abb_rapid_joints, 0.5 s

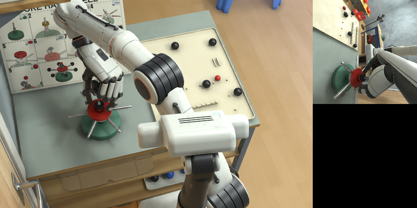R joints -22 42 69 -63 158 72, 501 221 1026, -41 34 -85, -63 -77 0, 28, tips 21 32 176, 22 101 178, 9 62 105, -14 57 94, -30 56 85. Torso joints 540. Base. Camera -352 344 2333, 51 -19 -84, -30 -95 3
MoveAbsJ [-22.0,41.7,68.8,-63.3,157.8,71.9], vmax, fine, tool0;
g_MoveTo 27.7;
Set_thumb [20.8,32.4,176.4];
Set_index [21.8,100.8,178.1];
Set_middle [8.9,61.9,105.2];
Set_ring [-14.2,57.2,94.0];
Set_little [-30.2,55.5,84.7];
Set_torso [539.9];
Set_base [0.0,0.0,0.0];

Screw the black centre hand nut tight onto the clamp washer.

MoveAbsJ [-13.5,39.6,75.3,-39.0,148.7,90.1], vmax, fine, tool0;
g_MoveTo 27.3;
Set_thumb [20.9,32.5,176.4];
Set_index [21.6,100.4,178.0];
Set_middle [8.8,61.5,104.6];
Set_ring [-14.3,57.3,94.0];
Set_little [-29.8,55.8,83.9];
